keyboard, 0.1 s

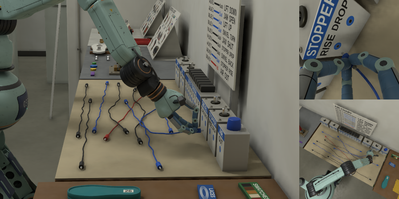R 146 504 1444, 71 70 6, -70 71 -2, 2, tips 0 -5 140, 11 2 143, -11 1 143. Base. Camera 1344, 1 28 96, 100 -2 0

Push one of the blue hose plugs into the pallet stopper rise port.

> d1 q1 x2
